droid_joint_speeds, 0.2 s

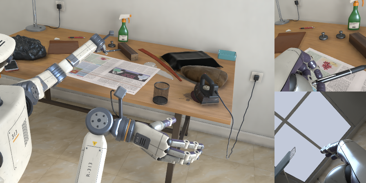R joints 74 32 -37 115 14 -96 134, 639 -180 335, 87 47 -14, 46 -88 -9, 96, tips 15 -12 123, 21 106 124, 4 106 125, -13 107 122, -28 104 102. L joints 16 75 27 53 11 -68 82, 334 963 106, 38 43 -82, 51 -84 -20, 1, tips 17 -34 106, 19 -56 109, 6 -44 68, -9 -41 60, -21 -40 54. Torso joints 454. Base. Camera 481 -790 784, 4 88 -48, 100 -1 6

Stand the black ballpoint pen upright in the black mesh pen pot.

[0.00, 0.00, 0.00, 0.00, 0.00, 0.00, 0.00, 0.00, 0.000, 0.000, 0.000, 0.000, 0.000, 0.000, 0.000, 0.000, 0.000, 0.000, 0.000, 0.000, 0.000, 0.000, 0.000, -0.51, -0.23, 0.52, 0.71, -0.28, 0.06, -0.31, 1.00, 0.000, 0.000, 0.000, 0.000, 0.000, 0.000, 0.000, 0.000, 0.000, 0.000, 0.000, 0.000, 0.000, 0.000, 0.000, 0.000, 0.000, 0.000, 0.00]
